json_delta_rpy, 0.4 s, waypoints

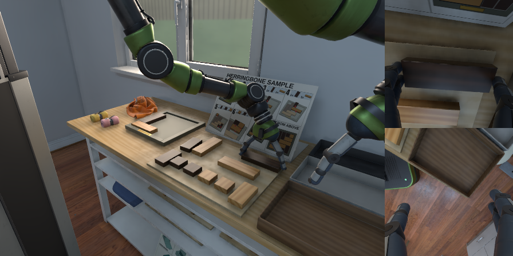R 659 -69 1008, 0 0 -100, 100 0 0, 126, tips 0 -75 146, 12 74 147, -12 74 147. L 590 311 809, 0 0 -100, 79 -61 0, 126, tips 0 80 143, 12 -79 144, -12 -79 144. Base. Camera 384 -430 1269, -6 91 -42, 100 6 -1

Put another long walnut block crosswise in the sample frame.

{"right": {"position": {"x": 0.3, "y": 0.1, "z": -0.1}}, "left": {"position": {"x": -0.4, "y": 0.8, "z": 12.1}, "rotation": {"roll": 0.0, "pitch": 0.1, "yaw": 0.0}, "grip": 0.99, "thumb": {"thumb_x": 0.0, "thumb_y": -14.9, "thumb_z": 5.2}, "index": {"index_x": 0.0, "index_y": 11.4, "index_z": 4.3}, "middle": {"middle_x": 0.0, "middle_y": 14.4, "middle_z": 5.2}}, "base": {"forward": 0.0, "left": -0.1, "turn_left": 0.0}}
